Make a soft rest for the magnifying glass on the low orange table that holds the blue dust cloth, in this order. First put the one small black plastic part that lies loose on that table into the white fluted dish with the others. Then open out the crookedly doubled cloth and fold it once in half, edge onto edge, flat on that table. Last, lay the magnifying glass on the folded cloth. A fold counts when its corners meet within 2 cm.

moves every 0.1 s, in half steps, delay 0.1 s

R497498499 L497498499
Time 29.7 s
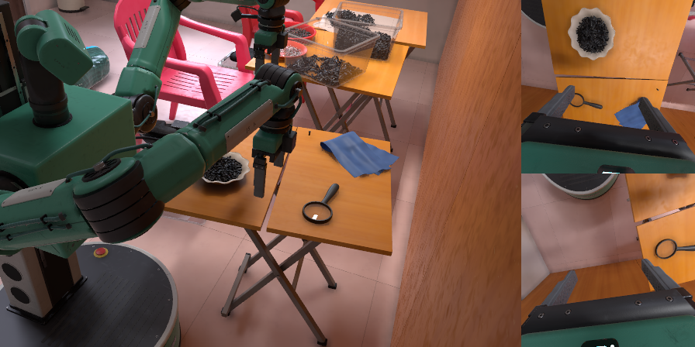C536 R514645445500600500537500593110e456602373 L514626542500600500537500593110e444589600

hold
R497494499
R497488499e503492501 Le503494503
R498482501e503486501 Le504490505
R498480501e503480501 Le504488507
R497478499e503480501 L496502499e506488506
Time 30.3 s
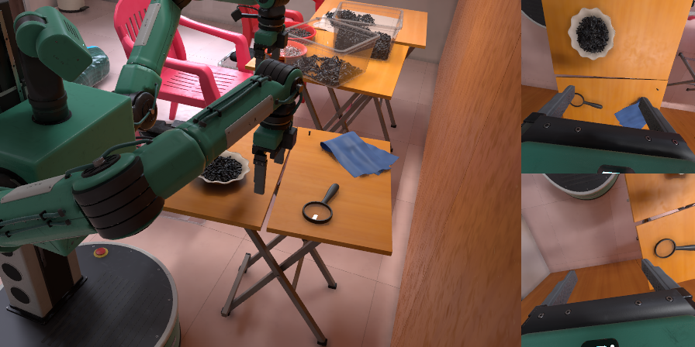C536 R514642445500600500537500593110e456599374 L514626542500600500537500593110e444587601

R497472499e501474502 Le506484506
R497466499e503470501 Le507482508
R497464499e503466501 Le507480508
R497460499e503464501 Le509478510
R497458499e503462501 Le509476510
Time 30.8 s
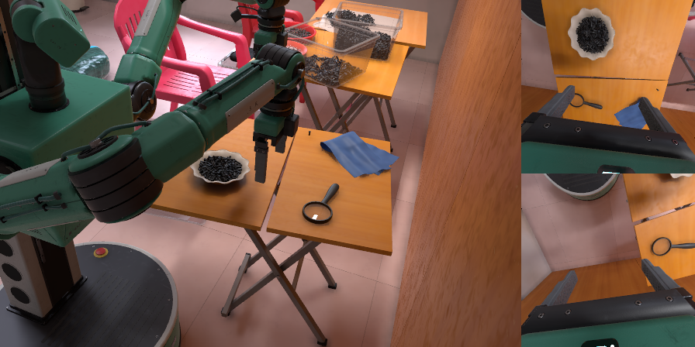C536 R514634445499600500537501593110e456591374 L514627542500600500537500593110e445582604

R497456499e503460501 Le509474510
R497456499e503458501 Le509474510
R497454499e501456502 Le509474510
R497452499e501458504 Le509474510
R497450499e501458504 Le511476507
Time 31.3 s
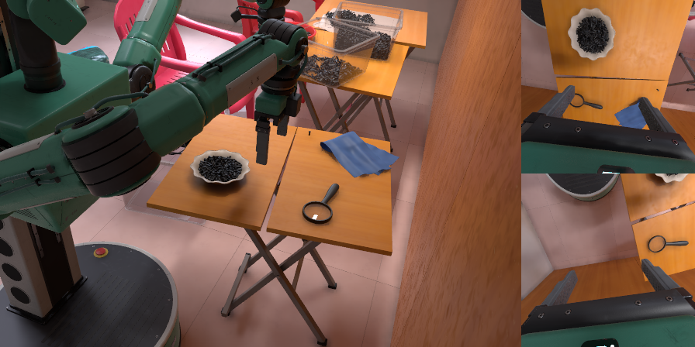C536 R514622445499600500537501593110e456580374 L514627542500600500537500593110e447576606

R497450499e501460504 Le511476507
R498452501e501460504 Le511476507
R498456501e503460503 L496496499e511476507
R497456499e503460501 Le511474507
R495458497e502460499 Le511472507
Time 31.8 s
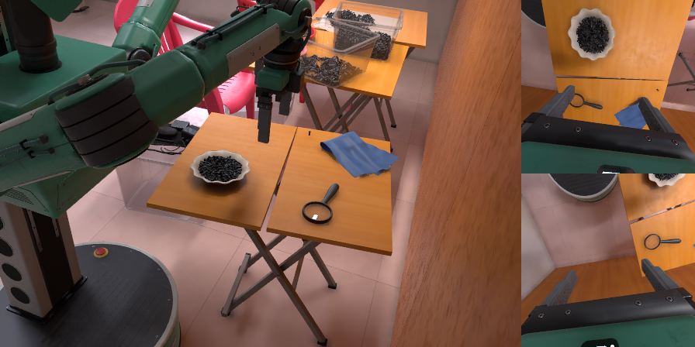C536 R515610445500600500537501593110e456569374 L514627542500600500537500593110e449569608

R496460499e502460499 Le512472505
R497462499e503460501 Le512472505
R497466499e504464501 Le512474505
R497470499e503470501 Le509478503
R497474499e503476501 L497496499e509484501
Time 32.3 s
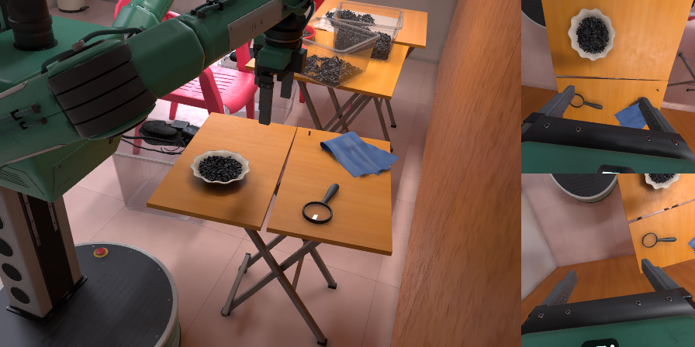C536 R514601445500600500537501593110e456558373 L514627542500600500537500593110e451562610

R497478499e503482501 Le507488502
R497480499e503486501
R496486499e503490501
L497496499
R497496499
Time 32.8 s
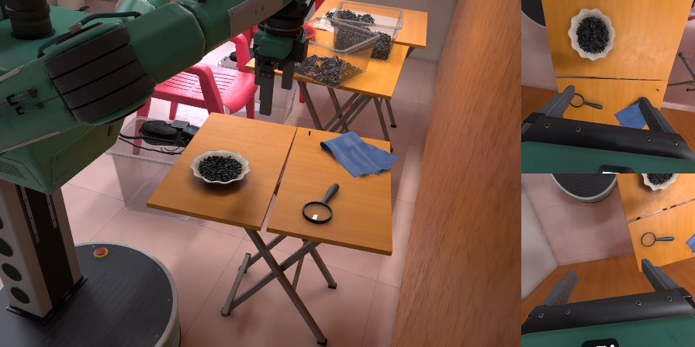C536 R514598445500600500537501593110e456555373 L514627542500600500537500593110e452560610

hold
hold
hold
L509518516500500500460
L526540536500500500460
L542562554500500500460
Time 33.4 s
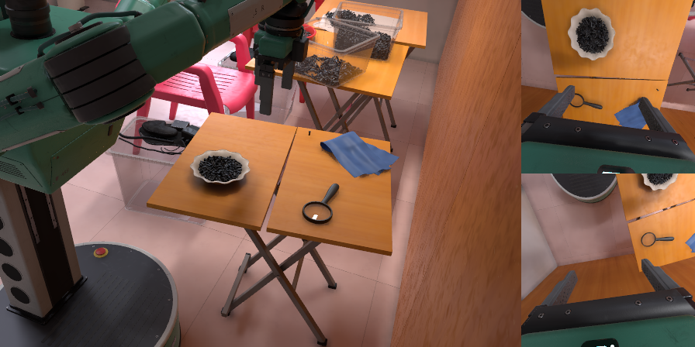C536 R514597445500600500537500593110e456555373 L516629544500600500537500593093e452563611

L552574563500500500460
L555582568500500500474
L556582570
L554582571
L554584571
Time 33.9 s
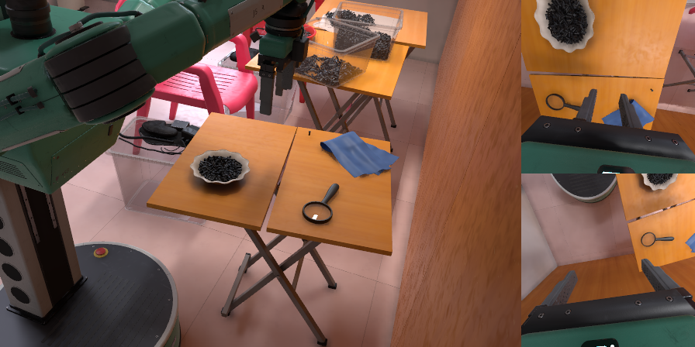C536 R514598445500600500537501593110e456555373 L530649561499600499537501593038e457575615

L556584570501500497500e527558506
L558582572e529570505
L558582570
L558582570
L556584570
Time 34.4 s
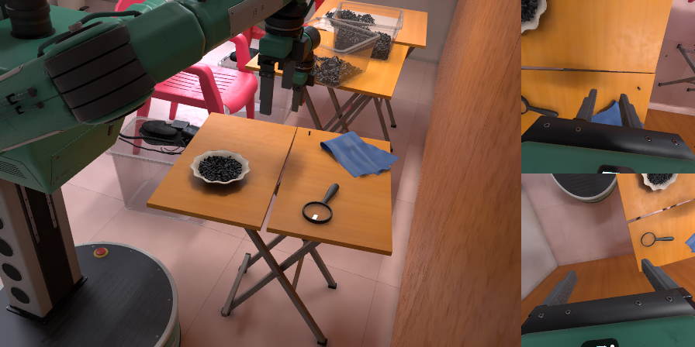C536 R514597445500600500537500593110e456555373 L545672579500600499537501593038e464596616

L551584570
L543580556
L534572540
L523556526
L512540519
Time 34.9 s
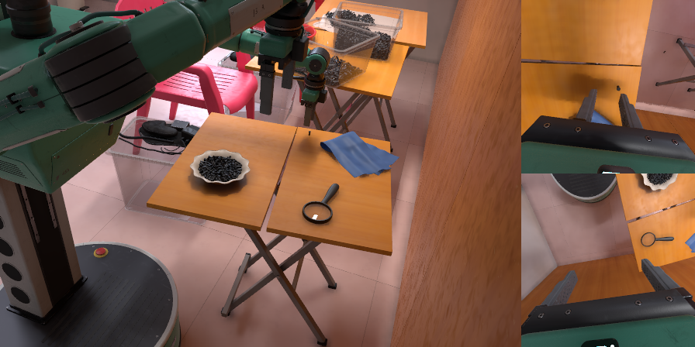C536 R514597445500600500537501593110e456555373 L557693594499600499537501593038e467627612

L505518509
L501504502
hold
hold
hold
hold
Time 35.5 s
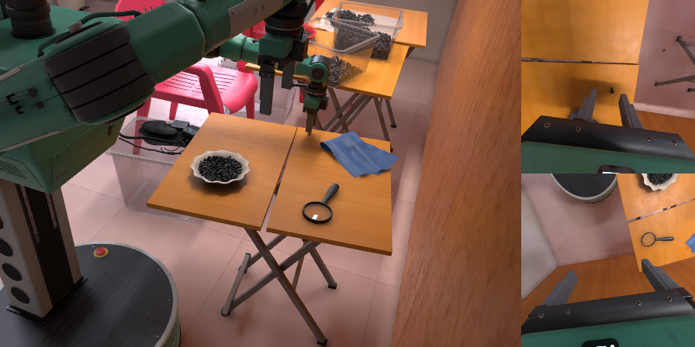C536 R514597445499600500537501593110e456555373 L559697595500600500537500593038e467629611

L496494499
L496492499
hold
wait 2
L497500499
L498504501
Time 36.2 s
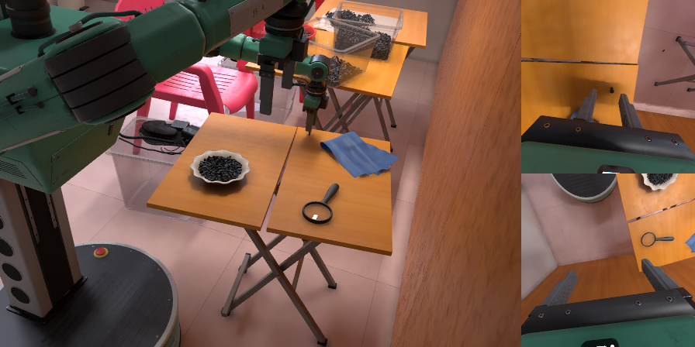C536 R514597445499600500537501593110e456555373 L558696595500600500537500593038e467629612

L499506503
L499508503
L501508502502500499500
L501508502
L501506502
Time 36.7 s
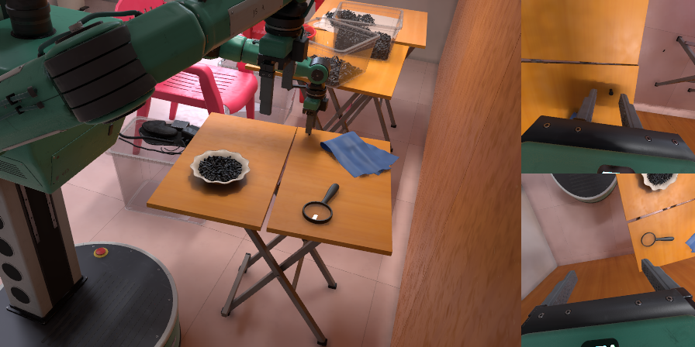C536 R514597445500600500537501593110e456555373 L559699596500600500537500593038e467631611

L499508503
L498508501
L498508501
L500508500
L498508501
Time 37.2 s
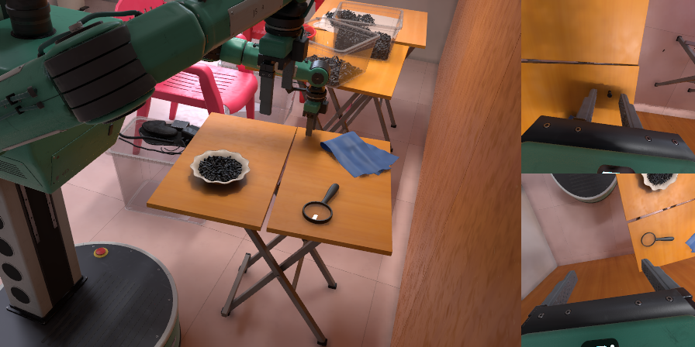C536 R514597445500600500537501593110e456555373 L559701597500600500537500593038e468633610

L498508501
L498508501
L498508501
L497508499
L497508499
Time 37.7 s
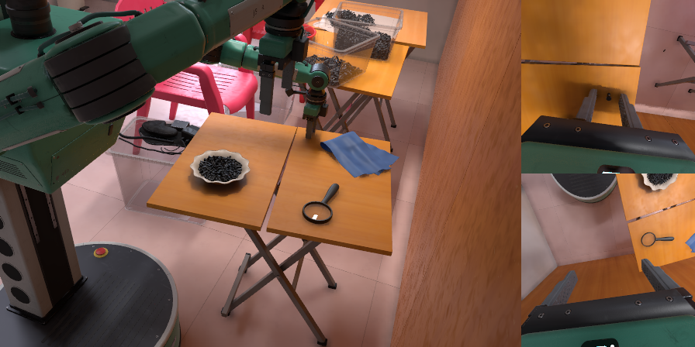C536 R514597445500600500537501593110e456555373 L559704597500600500537500593038e468634609

L497496499
hold
hold
hold
hold
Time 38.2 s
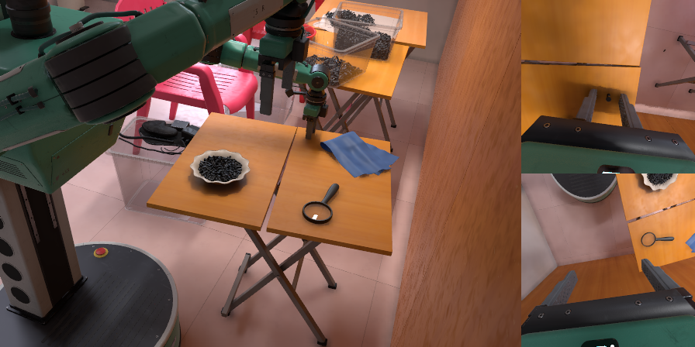C536 R514597445499600500537501593110e456555373 L559704597500600500537500593038e468634609

hold
L497496499500500500482
L497494499500500500462
hold
hold
hold
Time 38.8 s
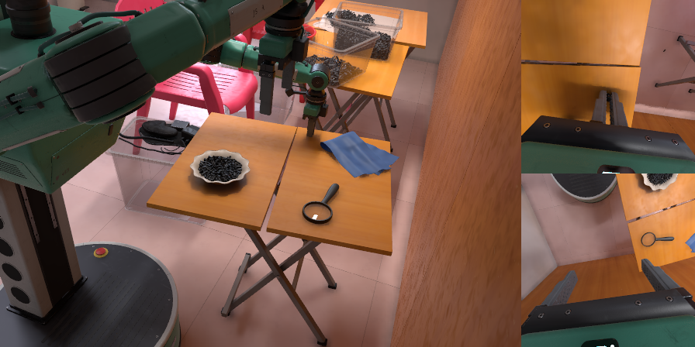C536 R514597445500600500537501593110e456555373 L559704597500600500537500593007e468634609

hold
L497492499
L497486499
L498480501
L498478501
L498484501
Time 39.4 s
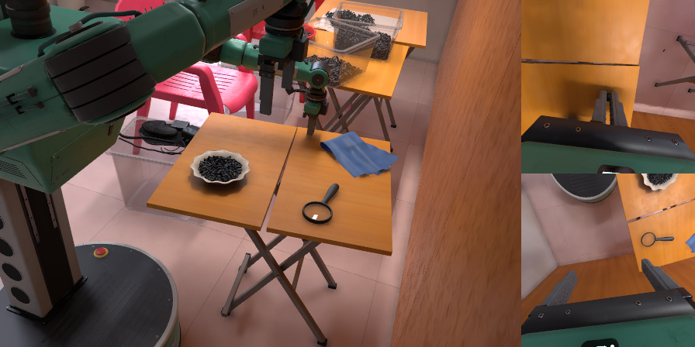C536 R514597445499600500537501593110e456555373 L559701597500600500537500593007e468632610

hold
hold
L486474488
L471452476
L446446456
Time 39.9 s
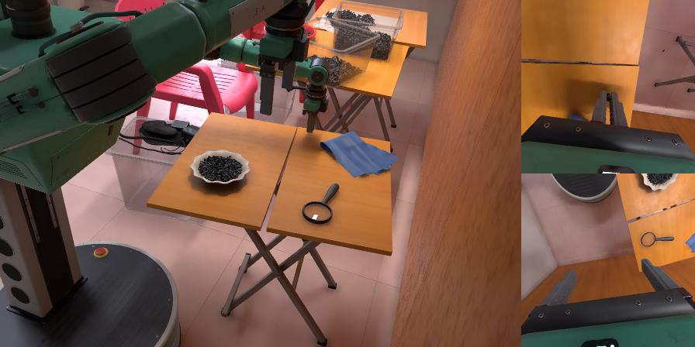C536 R515598445499600500537501593110e456555373 L557696595500600501537499593007e466627612

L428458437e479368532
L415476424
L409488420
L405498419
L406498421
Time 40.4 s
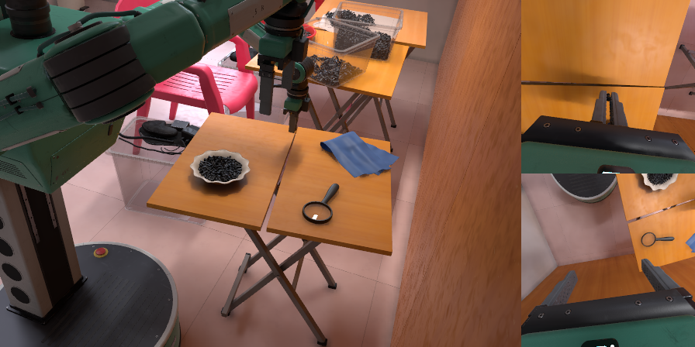C536 R514598445499600500537501593110e456555373 L537691576501600501537498593007e465591615

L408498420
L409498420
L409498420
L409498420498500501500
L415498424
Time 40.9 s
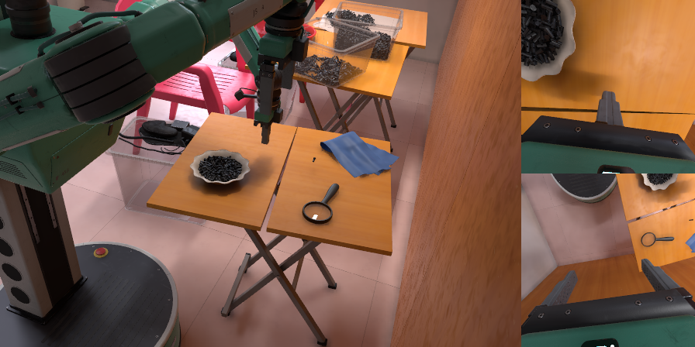C536 R514597445499600500537501593110e456555373 L514691556501600501537499593000e465583614

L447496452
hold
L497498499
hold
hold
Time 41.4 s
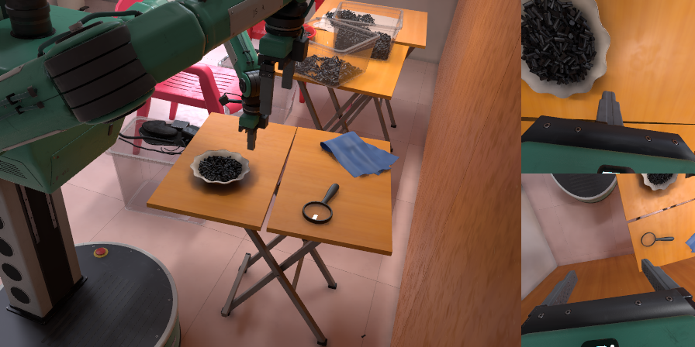C536 R514597445499600500537501593110e456555373 L507691550500600500537499593000e465584614

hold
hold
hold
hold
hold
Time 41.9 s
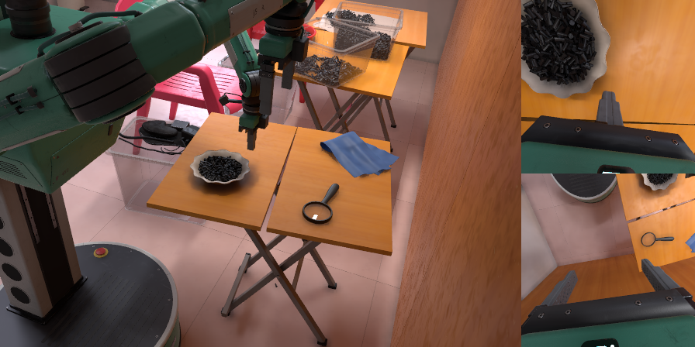C536 R514597445499600500537501593110e456555373 L508691550500600500537500593000e465584614

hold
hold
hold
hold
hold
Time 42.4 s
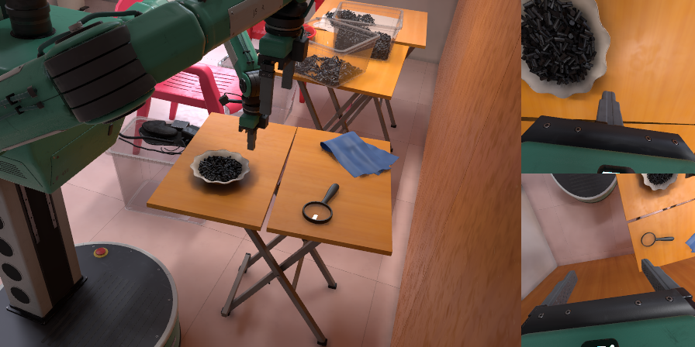C536 R514597445499600500537501593110e456555373 L508691550500600500537500593000e465584614

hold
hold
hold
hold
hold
